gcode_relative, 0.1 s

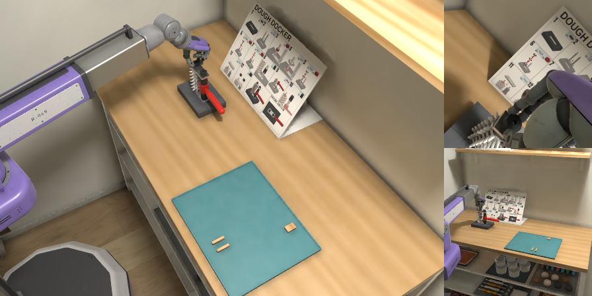R 823 -31 162, 0 0 -100, 99 -12 0, 17, tips 14 31 122, 23 63 123, 6 63 123, -8 28 65, -17 31 57. Base. Camera 27 -942 1172, 45 44 -78, 70 -71 0

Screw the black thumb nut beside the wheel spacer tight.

G91 G1 X0.1 Y-0.4 Z-0.5 A-0.1 B0.0 C-8.4 S2.2
